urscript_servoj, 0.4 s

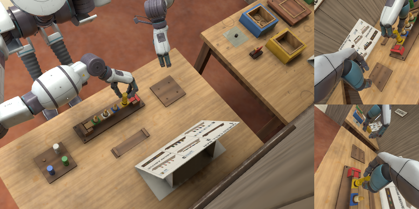R joints 133 28 -84 123 66 -64 28, 608 148 132, 30 -3 -95, 34 94 8, 16, tips 22 39 153, 30 75 154, 6 77 154. L joints 149 91 -88 135 79 -75 20, 567 391 190, 15 21 -96, -93 37 -7, 32, tips 21 -32 153, 30 -84 154, 6 -84 154. Torso joints 279. Base. Camera 1194 -291 1449, -31 36 -88, 57 81 14
servoj([2.3277, 0.4814, -1.4712, 2.1544, 1.1563, -1.1222, 0.4868]) # right
rq_move(220) # right
set_thumb([0.022, 0.039, 0.153]) # right
set_index([0.030, 0.075, 0.154]) # right
set_middle([0.006, 0.077, 0.154]) # right
servoj([2.6039, 1.5857, -1.5357, 2.3645, 1.3831, -1.3114, 0.3570]) # left
rq_move(186) # left
set_thumb([0.021, -0.032, 0.153]) # left
set_index([0.030, -0.084, 0.154]) # left
set_middle([0.006, -0.084, 0.154]) # left
set_torso([0.279])
set_base([0.000, 0.000, 0.0000])

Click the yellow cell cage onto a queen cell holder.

servoj([2.3112, 0.4816, -1.4796, 2.1579, 1.1340, -1.1183, 0.4917]) # right
rq_move(254) # right
set_thumb([0.023, 0.052, 0.149]) # right
set_index([0.030, 0.068, 0.152]) # right
set_middle([0.006, 0.071, 0.152]) # right
servoj([2.6035, 1.5854, -1.5362, 2.3633, 1.3830, -1.3108, 0.3564]) # left
set_thumb([0.021, -0.031, 0.153]) # left
